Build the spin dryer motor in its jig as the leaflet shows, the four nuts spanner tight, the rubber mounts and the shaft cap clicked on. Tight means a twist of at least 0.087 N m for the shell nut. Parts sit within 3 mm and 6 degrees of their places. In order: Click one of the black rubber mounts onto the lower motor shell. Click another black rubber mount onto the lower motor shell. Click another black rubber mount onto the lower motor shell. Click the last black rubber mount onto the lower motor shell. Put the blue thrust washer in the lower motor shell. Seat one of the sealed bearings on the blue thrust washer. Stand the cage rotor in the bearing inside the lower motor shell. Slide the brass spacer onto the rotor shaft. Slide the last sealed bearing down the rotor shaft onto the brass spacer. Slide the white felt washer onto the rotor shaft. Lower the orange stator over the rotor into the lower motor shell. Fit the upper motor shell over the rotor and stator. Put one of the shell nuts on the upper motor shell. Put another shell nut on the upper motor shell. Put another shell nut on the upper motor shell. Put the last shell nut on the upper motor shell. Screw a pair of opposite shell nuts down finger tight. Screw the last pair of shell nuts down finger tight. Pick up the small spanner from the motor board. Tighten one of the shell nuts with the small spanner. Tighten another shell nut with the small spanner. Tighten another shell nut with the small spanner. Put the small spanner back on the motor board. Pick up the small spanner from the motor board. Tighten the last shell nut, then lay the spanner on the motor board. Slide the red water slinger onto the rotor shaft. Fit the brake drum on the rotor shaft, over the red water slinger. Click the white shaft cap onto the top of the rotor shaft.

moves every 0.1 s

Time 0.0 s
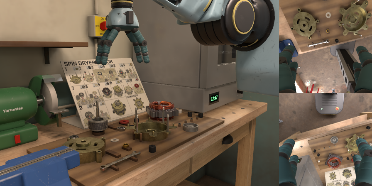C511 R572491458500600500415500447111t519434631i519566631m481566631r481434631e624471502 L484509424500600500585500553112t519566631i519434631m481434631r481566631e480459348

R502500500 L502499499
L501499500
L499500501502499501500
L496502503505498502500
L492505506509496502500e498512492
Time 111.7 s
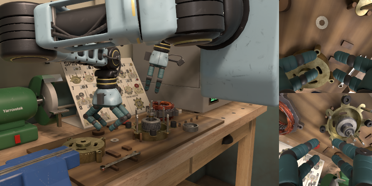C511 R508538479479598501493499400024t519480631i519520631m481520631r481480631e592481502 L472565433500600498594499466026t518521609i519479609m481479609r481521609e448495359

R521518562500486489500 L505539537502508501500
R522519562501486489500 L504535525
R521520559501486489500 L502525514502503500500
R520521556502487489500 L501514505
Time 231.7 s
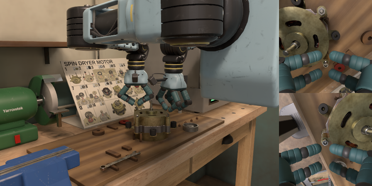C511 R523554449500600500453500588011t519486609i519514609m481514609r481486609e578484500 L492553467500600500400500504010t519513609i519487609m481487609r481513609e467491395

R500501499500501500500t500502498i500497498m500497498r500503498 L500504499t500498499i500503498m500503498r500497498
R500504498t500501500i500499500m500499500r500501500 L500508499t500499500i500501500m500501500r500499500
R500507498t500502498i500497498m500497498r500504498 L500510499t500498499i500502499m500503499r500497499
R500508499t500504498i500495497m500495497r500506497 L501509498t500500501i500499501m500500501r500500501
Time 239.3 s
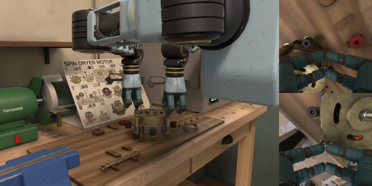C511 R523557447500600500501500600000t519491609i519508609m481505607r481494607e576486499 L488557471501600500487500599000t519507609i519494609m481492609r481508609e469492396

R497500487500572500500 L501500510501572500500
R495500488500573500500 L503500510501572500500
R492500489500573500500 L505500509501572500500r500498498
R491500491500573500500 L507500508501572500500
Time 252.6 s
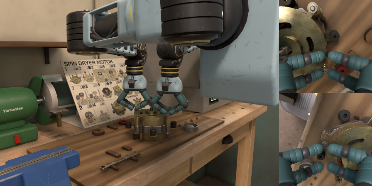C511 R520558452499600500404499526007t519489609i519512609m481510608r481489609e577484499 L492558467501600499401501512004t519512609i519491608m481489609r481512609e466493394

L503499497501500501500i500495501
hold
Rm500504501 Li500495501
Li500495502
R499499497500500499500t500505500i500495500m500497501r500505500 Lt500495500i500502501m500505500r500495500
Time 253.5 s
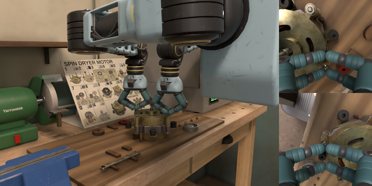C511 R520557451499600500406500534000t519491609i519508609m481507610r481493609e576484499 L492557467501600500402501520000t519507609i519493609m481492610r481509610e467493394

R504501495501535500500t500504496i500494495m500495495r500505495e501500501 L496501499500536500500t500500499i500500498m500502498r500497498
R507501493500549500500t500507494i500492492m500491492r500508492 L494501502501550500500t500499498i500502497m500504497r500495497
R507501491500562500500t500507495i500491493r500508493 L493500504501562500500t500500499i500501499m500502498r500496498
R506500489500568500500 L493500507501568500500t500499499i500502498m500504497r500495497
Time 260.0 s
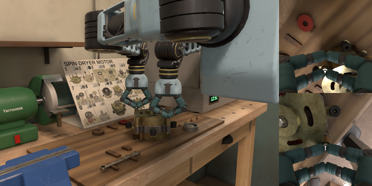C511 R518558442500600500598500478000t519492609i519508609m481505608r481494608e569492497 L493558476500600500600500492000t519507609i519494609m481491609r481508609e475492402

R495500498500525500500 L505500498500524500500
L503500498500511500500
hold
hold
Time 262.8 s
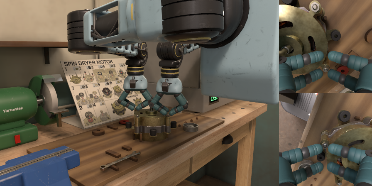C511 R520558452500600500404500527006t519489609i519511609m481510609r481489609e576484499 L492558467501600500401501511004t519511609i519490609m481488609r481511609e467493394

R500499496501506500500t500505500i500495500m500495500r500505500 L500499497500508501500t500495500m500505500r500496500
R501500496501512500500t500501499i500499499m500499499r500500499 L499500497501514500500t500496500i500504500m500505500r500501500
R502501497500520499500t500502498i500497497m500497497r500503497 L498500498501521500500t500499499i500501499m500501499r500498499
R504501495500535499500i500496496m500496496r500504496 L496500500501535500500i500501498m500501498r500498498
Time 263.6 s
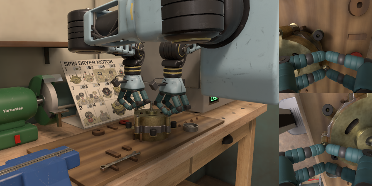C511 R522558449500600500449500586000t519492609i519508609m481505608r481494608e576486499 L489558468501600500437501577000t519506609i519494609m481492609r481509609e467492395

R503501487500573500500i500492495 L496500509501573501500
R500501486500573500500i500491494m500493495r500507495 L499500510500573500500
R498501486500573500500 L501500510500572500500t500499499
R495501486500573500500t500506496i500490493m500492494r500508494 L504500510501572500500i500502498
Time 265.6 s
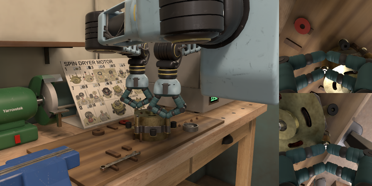C511 R518558442500600500599500485001t519492609i519510609m481506609r481493608e569492497 L493558476500600500600500498001t519509609i519492609m481490609r481508609e475492402

R511501500500431500500m500503499e507491503 L490500495500429500500t500504500i500496500m500498500r500504500
R511500502500427500500t500498500 L490499493500427500500i500498500m500498500
R510500505500427499500 L491499491500426500500
R509500507500426499500 L492499490500427500500t500499500
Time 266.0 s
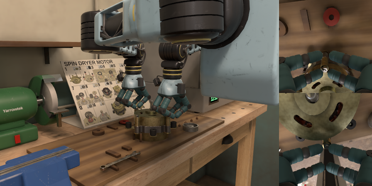C511 R521558443500600500577500564007t519489609i519513609m481509608r481491608e572489498 L489558474500600500567500574009t519513609i519488609m481488609r481512609e473493400

R507499509500427499500 L495500488500426500500
R505499510500426499500 L498500487500427500500i500501500
R502499510500427499500i500499500m500502500r500499500e507491503 L501500486500427500500m500501500
R499500510500427500500r500498500e506492503 L503499487500427500500
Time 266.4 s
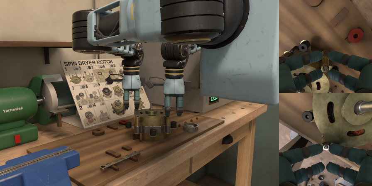C511 R523558446500600500500500600008t519489609i519513609m481509608r481490608e575487499 L488558470500600501486499599008t519512609i519488609m481488609r481512609e469492396

R496500510500427500500m500502501r500498501e504492501 L505499488499426500500e496499497
R495500509500426500500e501494500 L508500490499426499500e497501497
R492499508500426500500m500501501 L510500492499426499500e499503499
R492499506500430500500 L510499493500431500500
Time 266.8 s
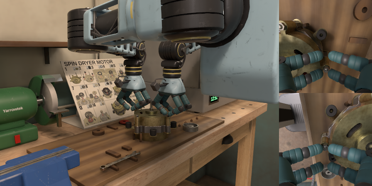C511 R521558450500600500423500564007t519489609i519512609m481511609r481489609e576484499 L491558467500600500415500552007t519512609i519489609m481489609r481512609e467492395

R494499503500451500500 L507499495500451500500
L504499497
R498500499501491500500 Li500497501
Rm500503501 Li500495501
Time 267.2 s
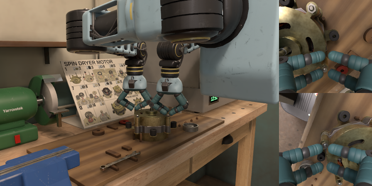C511 R520558452499600499404499527007t519489609i519512609m481509608r481489609e576484499 L492558467501600500401501512004t519512609i519492608m481489609r481512609e467493394

R498499497501499499500 Li500495501
R498499496t500505500i500495500m500496501r500505500 Lt500495500i500503501m500505500r500495500
R498499496500503499500 L501500496500503500500
R500499496500506499500t500503500m500495500 L501500496500507500500t500495500i500504501m500505500
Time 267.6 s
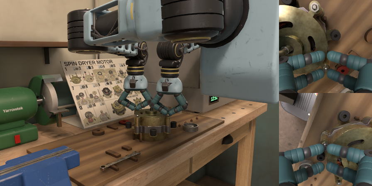C511 R520558451499600500404499527001t519491609i519509609m481507609r481492609e576484499 L492557467501600500401501511000t519509609i519493609m481492609r481510609e467493395

R501500496501512499500t500498500i500495500r500504500 L499500497501514500500t500499500i500500499m500501500r500499500
R502501496501520500500t500502498i500497498m500497497r500503498 L498500498501522501500t500499499i500502498m500502498r500497498
R504501495501535500500t500505496i500494495m500494494r500506494 L496500499501536501500i500501498
R507500493500549500500t500508495i500492493m500491492r500509492 L494500501501549501500t500499498i500503498m500503497r500496497
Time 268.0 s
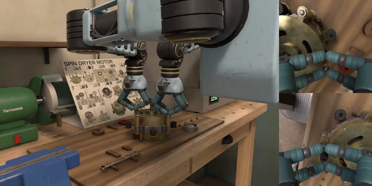C511 R520558451500600500412500547000t519490609i519507609m481506609r481493609e576484499 L491557467500600500406500533000t519507609i519494609m481492609r481510610e467492394

R507500491500561500500 L493500504500561500500t500500499i500501499m500502498r500497498
R506500489500568500500e498504500 L493500506500568500500m500501499
R504500487500572500500e495502500 L494500508500572500500
R502500486500573500500i500491492 L496500509501573500500
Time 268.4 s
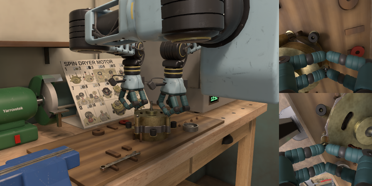C511 R523558448500600500468500595000t519491609i519508609m481505608r481494608e576486499 L489557469501600499455501589000t519508608i519494608m481492609r481510610e468492396

R500500486500573500500 L498500510501573500500
R497500486500573500500 L500500510501572500500
R495500487500573500500 L503500510501572500500
R493500488500573501500 L505500509501572500500
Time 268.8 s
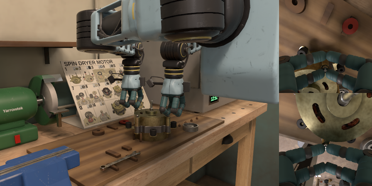C511 R522558444500600500551500586000t519492608i519509609m481505608r481494608e573488498 L489558473501600499539501592000t519508608i519494608m481491609r481508608e471492399

R491500489500573501500 L508500508501572500500
R490500491500573501500e488506495 L510500506501572500500
R488500493500572500500 L511499504501572500500
R488500495500570500500 L512499501501569500500
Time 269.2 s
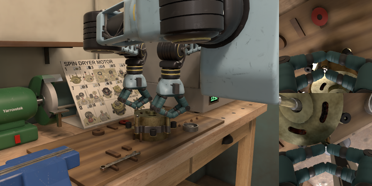C511 R519558442500600500598500517000t519493608i519509609m481505608r481494608e570491497 L491558475500600499595500531000t519508608i519494608m481490609r481507608e475492401

R490500497500559500500 L510499500501558500500
R492500497500544501500 L508499498501543499500
R495500497500526501500 L505499498501525499500
L503499497
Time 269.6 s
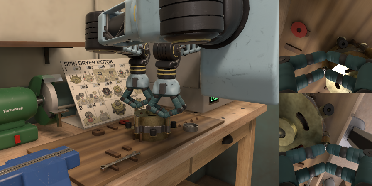C511 R517558443500600500592500461000t519493608i519509609m481505608r481494608e569492497 L494558476500600500596500474000t519508608i519494608m481491609r481507608e475492402

hold
Rt500505497i500489492
hold
R499500496500498500500t500503498i500491494m500494496r500506496 L501500497500497500500
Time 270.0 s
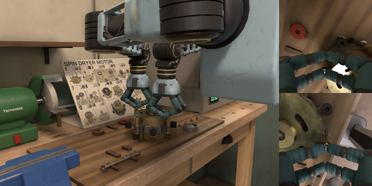C511 R516558443500600500591500458000t519493608i519509609m481505608r481494608e569493497 L494558476500600500596500471000t519508608i519494608m481491609r481507608e475492402

R501500495500487500500t500501499i500497498m500498498r500502498 L499500498500486500500t500501500i500499500m500502498r500501500
R503500495500472500500t500499500i500501500m500501500r500499500 L496500498500471500500t500502500i500496500m500500499r500503501
R506500496500455500500t500497500i500504500m500503500r500497500 L493499497500454500500t500504501i500495501m500498500r500505501
R509500498500443500500t500496500m500503500r500497500 L491499496500442500500i500495501m500498500
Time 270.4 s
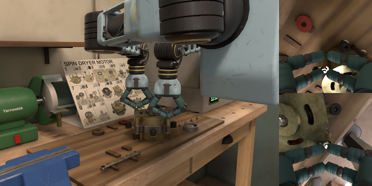C511 R518558442500600500600500493004t519491608i519511609m481507608r481492608e569492497 L493558475501600500600499506004t519511609i519490609m481489609r481510609e475493402

R511500500500436500500t500497500e507492503 L490499495500435500500m500498500
R511500502500433500500t500499500e507489503 L491500494500432500500m500499500
R510499504501432500500i500499500m500503500r500499500e508491503 L492500492500432500500
R509499506501432500500r500498500e509493503 L493500490500432500500
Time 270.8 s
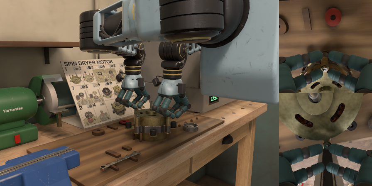C511 R521558443500600500575500566007t519489608i519513609m481510608r481490608e571489498 L489558474501600500565499576008t519512609i519488609m481488609r481512609e472492400

R507499507501433499500e509492504 L495499489500432500500
R505500509500433499500t500499501m500501501r500498501 L497500488499432500500
R503499510500432499500m500501501r500499501 L499499488499433500500
R502499509500436499500 L501499489499436500500
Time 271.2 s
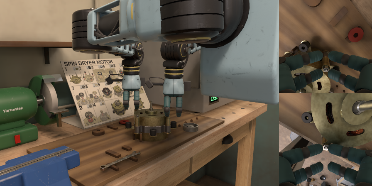C511 R523558446500600500504500600007t519488609i519512609m481511609r481488609e575487499 L488558470500600500490500599008t519512609i519488609m481488609r481512609e469492397

R501500506500454500500 L501499492500455500500
L501499495500476500500
R500500500
hold
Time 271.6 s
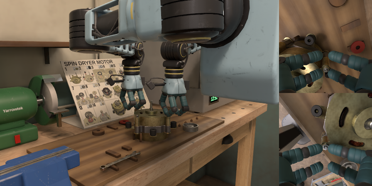C511 R523558448500600500474500597007t519488609i519512609m481512609r481488609e576486499 L489558469500600500460500592008t519512609i519488609m481488609r481512609e468492395

hold
R500499498500503500500t500505500i500495500m500495500r500505500 L500500499500502500500t500495500i500505500m500505500r500495500
R501499498500507500500 L500500499500504500500
R501499497500513500500t500505500m500495500r500505500 L500500500500508500500t500495500i500505500m500505500r500495500
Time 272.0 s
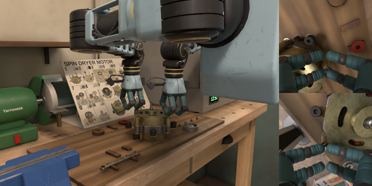C511 R523558447500600500479500598001t519492609i519509609m481508609r481492609e576486499 L488558469500600500463500593000t519508609i519492609m481492609r481509609e468492396

R501500496500520500500t500501500m500495500r500505500 L500499501500513500500r500499500
R501500493500534500500t500502497i500496497m500497497r500503497 L500499502500522500500t500499499i500502498m500502498r500497498
R500501491500548500500t500505496i500493494m500494494r500506495 L500500503500530500500t500497497i500505495m500505495r500494495
R498500489500558500500t500507495i500490492m500492492r500508492e491505497 L500500504500536500500t500495495i500508492m500509492r500490492
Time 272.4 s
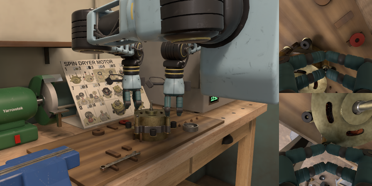C511 R523558446500600500521500598000t519492609i519509609m481506608r481494608e575487499 L488558470500600500489500599000t519506608i519494608m481492609r481509609e469492397

R496500489500562500500e490504497 L500499505501538500500t500498498i500504497m500505496r500494496
R495500490500563500500i500489492m500492494r500508494e489504496 L501499505501539500500t500501500i500499500m500502498r500498498
R493500491500564500500 L502499505501539500500
R492500492500564500500 L503499505500539500500t500501500
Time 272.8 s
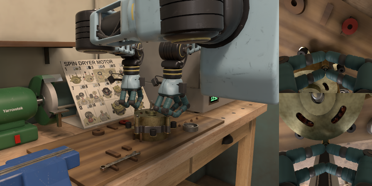C511 R521558443500600500583500556000t519492609i519509609m481505607r481495607e572489498 L488558473501600500535500594000t519507608i519493608m481491609r481508609e471492398

R491500493500564500500 L504499505500539500500
R490500495500564500500 L504499504501539500500t500497499i500504498m500506496r500495497
R490500496500562501500 L504499503501538500500t500495497i500508495m500510493r500492495
R491500497500552501500 L504499502501533500500t500495496i500508494m500511492r500493495
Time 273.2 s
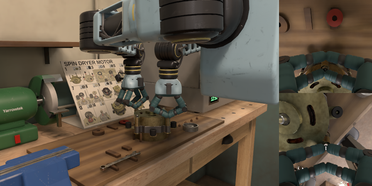C511 R518558442500600500599500484000t519492609i519509609m481505607r481495607e569492497 L490558474500600500573500568000t519506608i519494607m481491609r481506607e473492400

R493500498500540501500 L504499501501525500500t500498499i500503498m500507496r500498499
R496500498500524500500 L503499500501514500500t500502501i500498501m500503498r500501501
L502500500500506500500
L501500499i500499500
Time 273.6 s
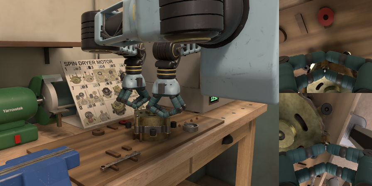C511 R516558443500600500590500457000t519492609i519509609m481505607r481495607e569493497 L490558475500600500584500554000t519508608i519493608m481491610r481506608e473492400

L501500499500500500500t500499499i500501499m500505497r500499499
Lt500496497i500505496m500509494r500495496
Rt500505497i500491494m500494496r500506496 Lt500495496i500508494m500510492r500494495
R499499497t500502499i500497498m500498499r500502499 L501499498t500498498i500504497m500507494r500498497
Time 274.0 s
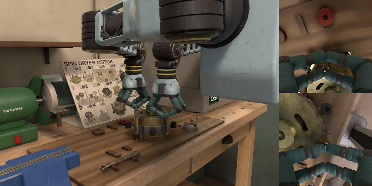C511 R516558442500600500590500457000t519492609i519509609m481505608r481494607e569493497 L490558475500600500584500554000t519506607i519495606m481491609r481505607e474492400

Rt500499500i500501500m500501500r500499500 L501497498t500504501i500497501m500501498r500503501
Rt500496500i500504500m500503500r500497500 L501492497501499501500t500508502i500492502m500497499r500507502
Rt500494500i500506500m500505499r500495499 L500485495m500496500r500507503
R501499499t500494500m500507500r500494500 L496479486i500494502
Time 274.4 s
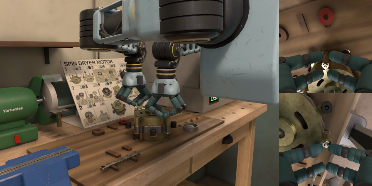C511 R516558442500600500591500457008t519488609i519513609m481509608r481491608e568493496 L490555474500600501584500554009t519513609i519488608m481489609r481511609e473491400

R501499499501500500500i500503500m500506501r500494501 L492476475
L486480460
L482485447t500499500i500500501r500501500
L480491438
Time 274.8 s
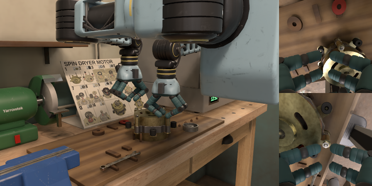C511 R516558442500600500590500457013t519485609i519515609m481514609r481486608e568493496 L486548461499600502584500554011t519514609i519486609m481487609r481513609e462487390

R500499498 L479493435i500501500
R500494498 L479494435
R498488496e496493499 L479494435498500499500
R493486491500502500500e489491496 L479494435
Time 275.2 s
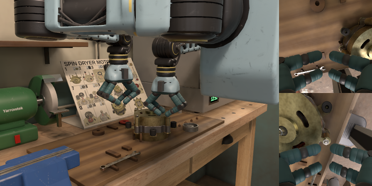C511 R516555441500600501590500457013t519485609i519515609m481514609r481486609e568492496 L478546439499600502584499554010t519513609i519487609m481487609r481513609e451486370

R487489483500504500500 L479494435
R479501474500506500500 L479495434
R472513467500508500500 L479495435
R467523461500509500500 L479494435
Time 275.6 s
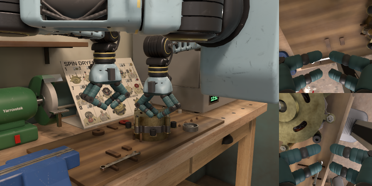C511 R508556433501600501587500451013t519485609i519515609m481514609r481486609e559492491 L471544417500600502584499554010t519513609i519487609m481487609r481513609e446485347

R464527457500510501500 L479494435
R463529455500510501500 L480494435
R463530455500510502500 L480494435
R465529457500510502500 L481494436
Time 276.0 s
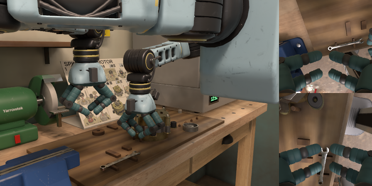C511 R495566417501600501581499441013t519485609i519515609m481514609r481486609e544499477 L464542395500600502584499554010t519513609i519487609m481487609r481513609e451485321

R467527460500510502500 L480494436
R473522467500508502500 L481495438
R480516475499506502500 L483495442
R489509486 L486496452
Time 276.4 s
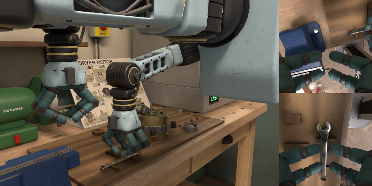C511 R485574406501600501575500434013t519485609i519515609m481514609r481486609e536504463 L457541374500600502584499554010t519513609i519487609m481487609r481513609e465486299

R496505494 L490496464
L494498479e518503485
Le509503494
L500499497
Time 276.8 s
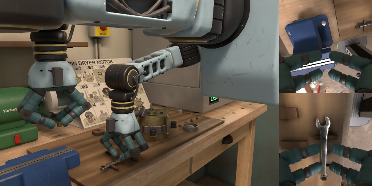C511 R485575405500600500574500433013t519485609i519515609m481514609r481486609e535505461 L455540367500600501584499554010t519513609i519487609m481487609r481513609e473487292

R501499500 L501499499
hold
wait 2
R502499501 L502499501
hold
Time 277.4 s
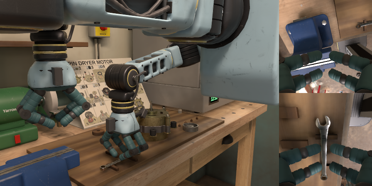C511 R485575405500600500574500433013t519485609i519515609m481514609r481486609e535505462 L455540366500600500584500554010t519513609i519487609m481487609r481513609e473487292

R502500501 L502499501
hold
hold
R501501502 Le500507500
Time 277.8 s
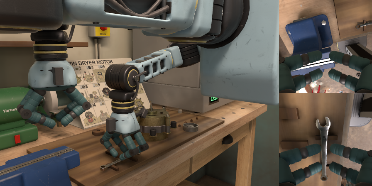C511 R485575406500600500574500433013t519485609i519515609m481514609r481486609e535505462 L455540367500600500584500554010t519513609i519487609m481487609r481513609e472487292

R500503503501501500500
R500506503
R500507502
R501506501
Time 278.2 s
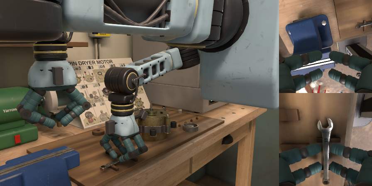C511 R484577406500600501574501433013t519485609i519515609m481514609r481486609e535506462 L455540367500600500584500554010t519513609i519487609m481487609r481513609e472488292

hold
R502501500
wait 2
R501500500499500500500t500502500i500498500m500498500r500502500
R501499500t500505500i500495500m500495500r500504500
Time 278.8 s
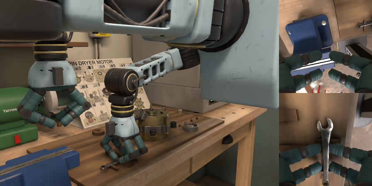C511 R484577406500600501574500433011t519486609i519514609m481513609r481487609e535507462 L455540367500600500584500554010t519513609i519487609m481487609r481513609e472488292

R501500500498500500500r500505500
R502501500499500500500t500505500i500495500m500495500
Rt500501500i500500501m500495500r500504500
Rt500499500i500501500m500501500r500504500
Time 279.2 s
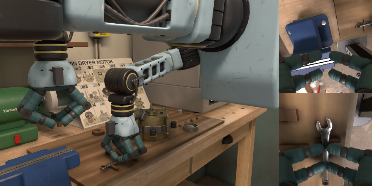C511 R485577406500600500574500433003t519490609i519510609m481508609r481491609e535507462 L455540367500600500584500554010t519513609i519487609m481487609r481513609e472488292

Rt500501500i500499500m500501500r500500501
Rt500503499i500496498m500497498r500503498
Rm500496498
R502500500i500496498r500503498
R502495501500499500500t500502498
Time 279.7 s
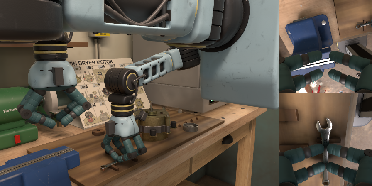C511 R485577406500600500574500433003t519491609i519510609m481509608r481491609e535507462 L455540367500600500584500554010t519513609i519487609m481487609r481513609e472488292

R503487503500496500500t500503498m500496498
R507474510500490500500i500495497m500495497r500504497
R511466517500482500500
R517464525500473500500t500504497i500494496m500494496r500505496
